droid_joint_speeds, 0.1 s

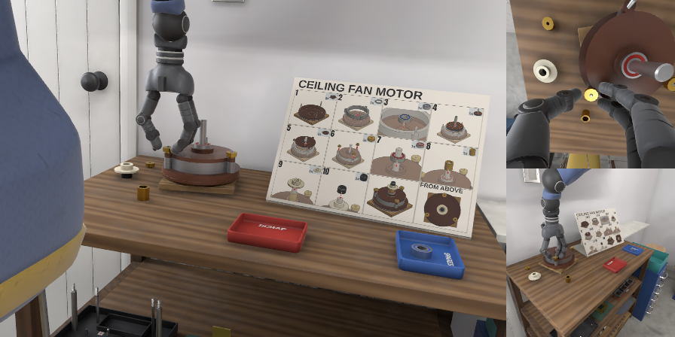R joints 119 3 -136 93 -44 26 -94, 796 54 103, 0 0 -100, 6 -100 0, 28, tips 0 -27 176, 15 23 178, -15 24 177. Torso joints 682. Base. Camera -189 -428 350, 93 26 -26, 29 -96 7

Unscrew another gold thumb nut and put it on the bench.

[-0.18, 0.16, 0.32, -0.04, -0.37, -0.13, 1.78, 0.82, 0.000, 0.000, 0.000, 0.000, 0.000, 0.000, 0.000, -0.017, 0.009, 0.000, 0.000, 0.000, 0.00]
